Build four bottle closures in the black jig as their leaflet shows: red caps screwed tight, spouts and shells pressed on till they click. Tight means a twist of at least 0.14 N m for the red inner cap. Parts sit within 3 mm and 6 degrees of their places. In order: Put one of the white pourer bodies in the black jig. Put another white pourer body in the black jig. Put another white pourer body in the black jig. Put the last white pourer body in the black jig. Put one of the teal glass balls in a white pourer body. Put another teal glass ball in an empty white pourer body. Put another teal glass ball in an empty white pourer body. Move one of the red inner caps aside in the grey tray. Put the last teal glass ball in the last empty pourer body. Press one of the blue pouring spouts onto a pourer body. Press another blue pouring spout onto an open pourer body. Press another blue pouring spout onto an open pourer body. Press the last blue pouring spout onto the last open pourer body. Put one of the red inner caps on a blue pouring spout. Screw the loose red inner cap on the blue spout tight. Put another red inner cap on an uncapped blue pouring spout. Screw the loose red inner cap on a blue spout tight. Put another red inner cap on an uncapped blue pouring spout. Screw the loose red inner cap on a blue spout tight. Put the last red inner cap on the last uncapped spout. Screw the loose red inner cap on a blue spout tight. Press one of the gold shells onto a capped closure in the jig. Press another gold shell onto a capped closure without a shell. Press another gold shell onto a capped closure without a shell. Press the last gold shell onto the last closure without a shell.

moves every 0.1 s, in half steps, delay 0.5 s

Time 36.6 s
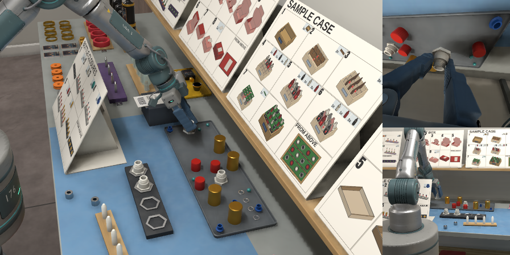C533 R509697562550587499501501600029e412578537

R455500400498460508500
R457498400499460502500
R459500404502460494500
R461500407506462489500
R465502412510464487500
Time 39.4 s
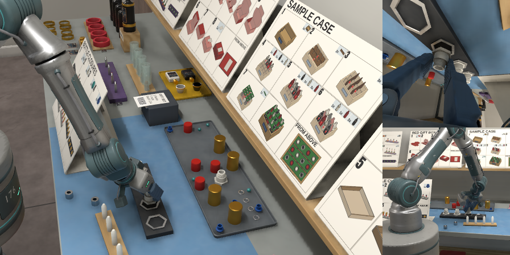C533 R478706491531581550415500552029e410574478

R497500499
R497504495500498500500
R497510495
R499512498
R498512501
R497510502
hold
R498502501
hold
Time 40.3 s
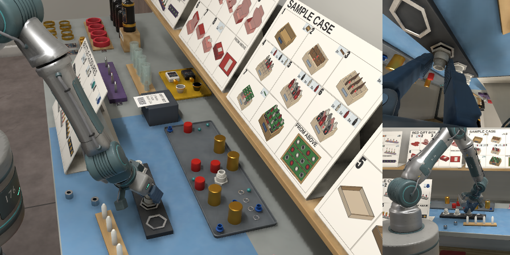C533 R478707490530581551414500551029e411575477

hold
R498500501500500500515
R498500501500500500509
hold
hold
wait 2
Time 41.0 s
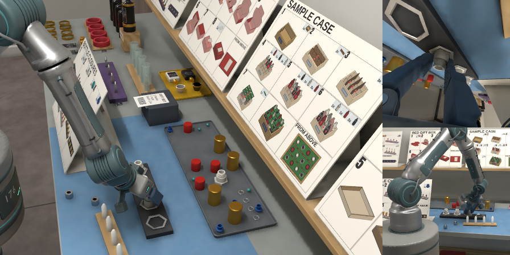C533 R478709490530581551414500551029e412576476

R497484502
R497470502
R499456503500502500500
R507452503500504500500
R530464503498510501500
R555478501495516503500
R579490503493524504500
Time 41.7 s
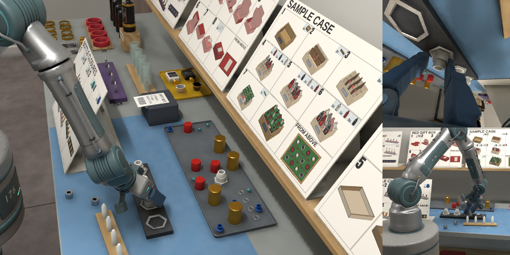C533 R478709490530581551414500551038e412576476

R594492504492532506500
R600494513492536506500
R601492523493540507500
R597492536490540507500
R589492549491540508500
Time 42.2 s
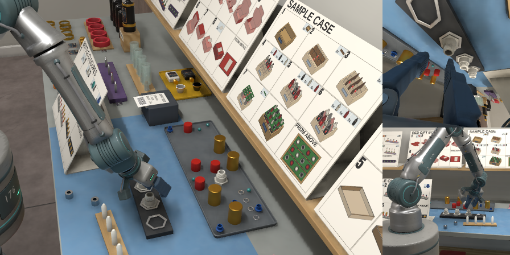C533 R484700490533582547418500557038e409572480

R576492565492540507500
R563492577493538507500
R547492582494534506500
R539492575495530506500
R529496563498526506500
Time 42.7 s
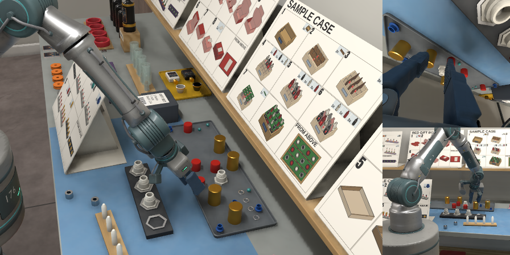C533 R510698494539587530440499580038e417577489

R524502548499520504500
R515510529499512502500
R509514515
hold
hold
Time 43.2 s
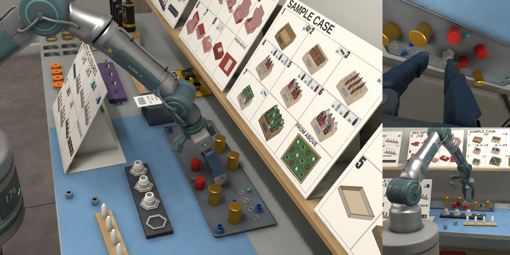C533 R526697513539591513468500595038e423582505

R498496498
hold
hold
R498498500
hold
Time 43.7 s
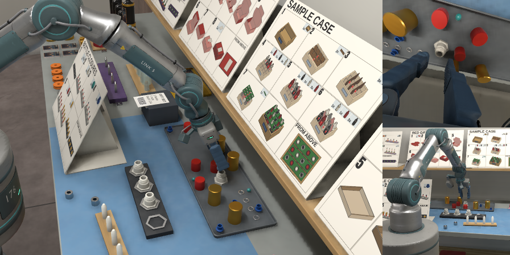C533 R530700520538592508478500598038e426587511

hold
hold
R497496497
hold
hold
R498498500
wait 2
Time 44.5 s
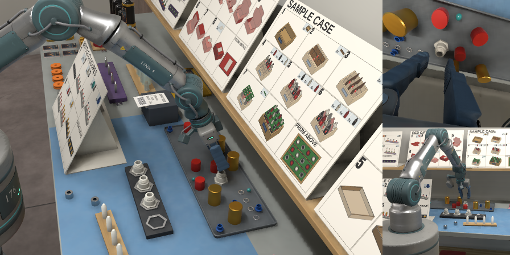C533 R530700520538592509478500597038e426587511

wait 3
R502512500500502500500
R506528499
R508544500
R509548498
R509540498
R507528497
R502512498
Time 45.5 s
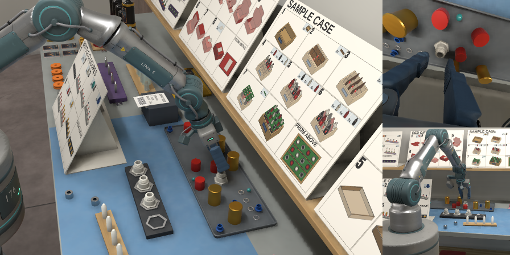C533 R530702520538592508478500598038e427587510

R498502500
hold
R498496500500500500462
hold
R498498500
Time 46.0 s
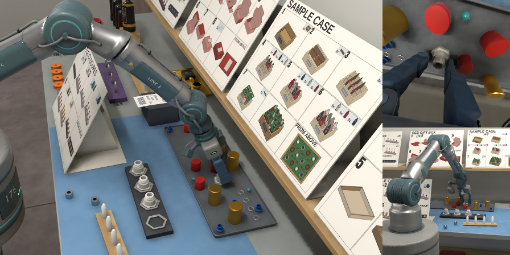C533 R533712520538592508479500598038e431595511

hold
hold
hold
R498484500
R494468499
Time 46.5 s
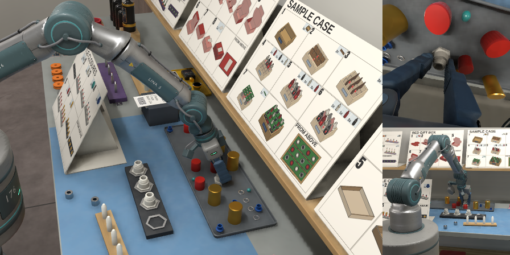C533 R533712520538592508479500598030e432596511

R483450492500498500500
R471442483500494500500
R453442463502484500500
R437454446502476500500
R426474430502468501500
R422490424499464502500
R422500421501462503500
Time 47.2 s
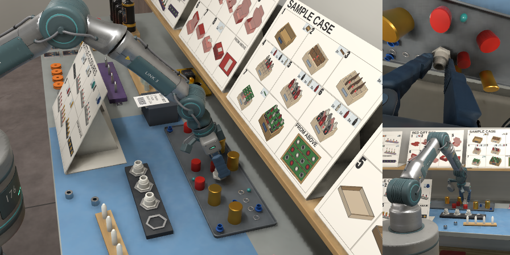C533 R531706519538592508478500597029e429592510

R421502420502462501500
R419502420500462500500
R419502420499462502500
R423500423499464502500
R426504427502466501500
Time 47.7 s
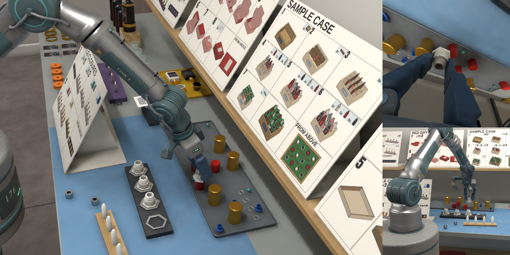C533 R514698503535592518454500589029e419578500

R435508435501468501500
R445514447499474501500
R463522466498482501500
R478526484498490501500
R491524494
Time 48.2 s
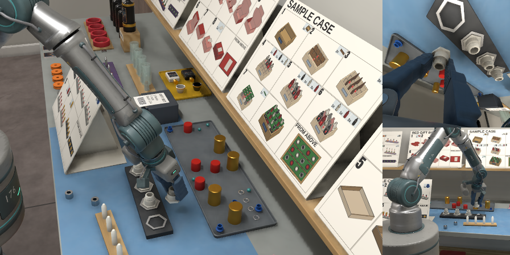C533 R494699482527592529427500568029e412573485

R497516499
R498506501
hold
hold
R498498501
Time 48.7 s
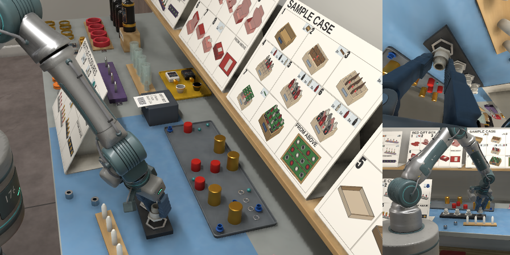C533 R484705472521592533416500554029e410575476

hold
R499498503
hold
hold
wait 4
R498506504
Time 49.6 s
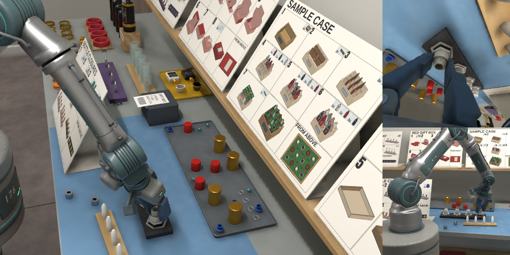C533 R484706472521592533416500555029e412576476

R499512503500502500500
R499516503
R499514503
R498508504
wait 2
R498500501500500500515
R498500501500500500509
hold
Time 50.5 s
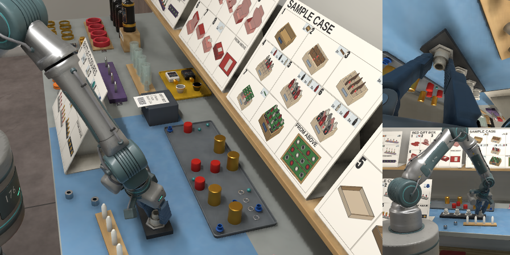C533 R484710472521592533417500555029e413578475

hold
hold
hold
R497484502
R496468505
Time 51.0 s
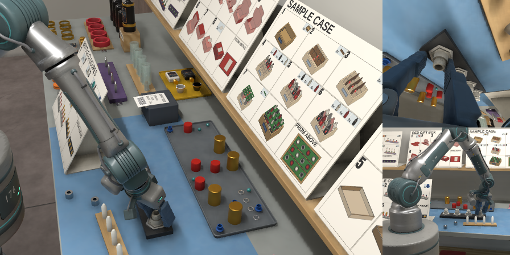C533 R484710472521592532417500555039e413578475

R509452511503504501500
R524448518504506502475
R535458519504508502500
R537472520507508503500
R530486517507506502500
R529490515506506501500
R539490523506510501500
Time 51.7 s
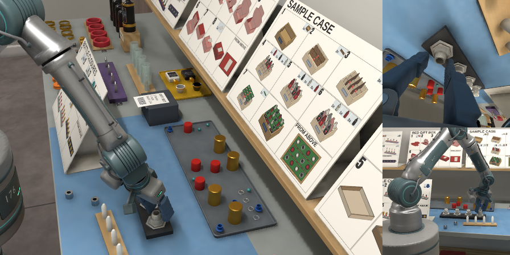C533 R484705473522592533417499556039e411575477

R555488529507514502500
R577490539511518504500
R590490544514520503500
R598496551516522501500
R601502552517522499500
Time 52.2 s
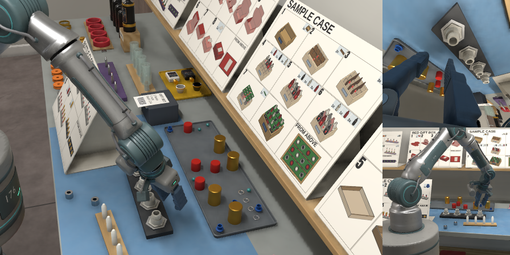C533 R493698477522591536421494561039e413576479

R600512551517522498500
R600520549517522497500
R594524546515522498500
R586526542514520496500
R571526533509516496500
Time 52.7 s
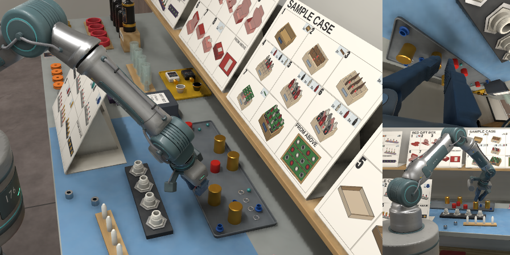C533 R514697487525588542432485572014e422586482

R556524527507510494500
R538518518506506496500
R523516511
R509508504501502498500
hold
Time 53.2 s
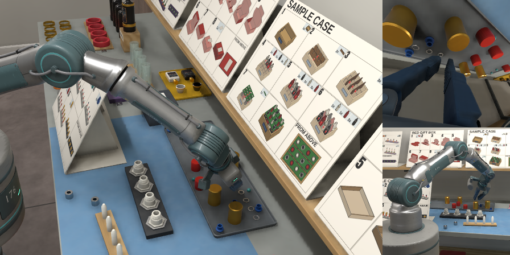C533 R539702499532582548447474580014e435607486

hold
hold
hold
hold
hold
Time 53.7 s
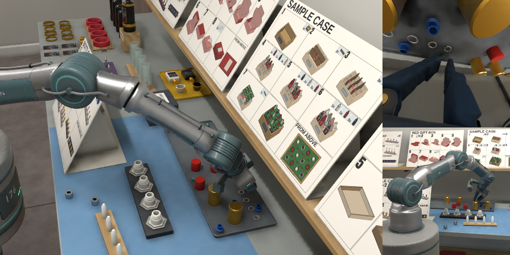C533 R549708504536579549450472582014e439619488

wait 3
R497496501
hold
hold
R501500504
R505506508
R509512510
R511512510
R509514510
R509514512
R507516511
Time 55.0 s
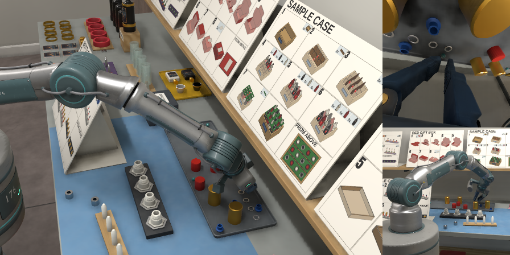C533 R549707503537579549450472582014e439619488

R505512508
R501506504
hold
hold
hold
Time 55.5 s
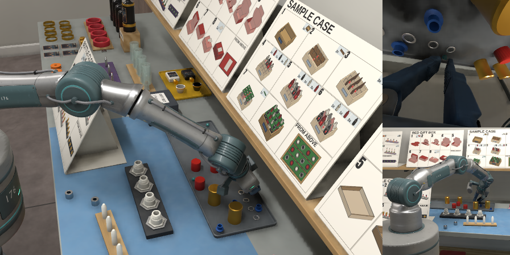C533 R552712506536579549450472582014e441626489

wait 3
R497498501500500500497
hold
R497498503500500500497
hold
R497498503500500500497
R497498501
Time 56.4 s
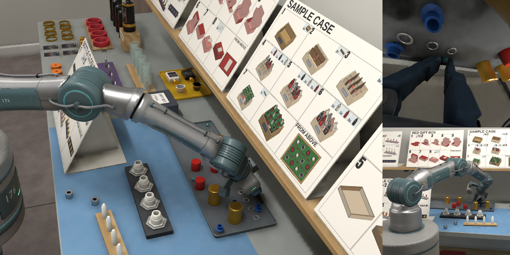C533 R553714507537579549450472582013e442629490

hold
hold
R486486497
R474474495
R453458495498502499500
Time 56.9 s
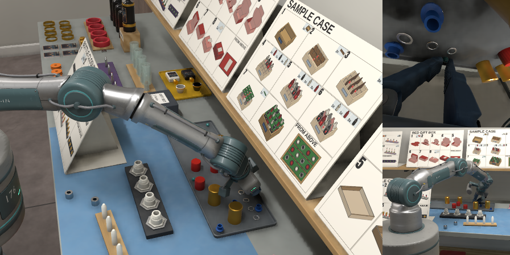C533 R553714507536579549450472582009e442629490

R434454500499504504500
R414450509497506508500
R400456518496508511500
R391458523496510513500
R390462516496510513500
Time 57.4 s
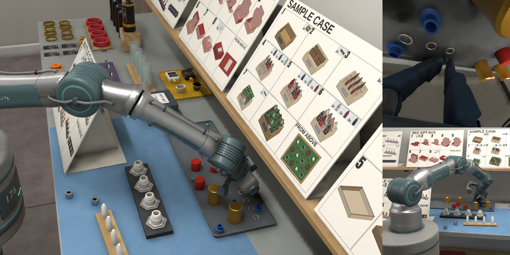C533 R551712506537579549450472582009e441624489

R389464503496510515500
R387468490496512515500
R390476471498512516500
R396482452498512518500
R406490437497510518500
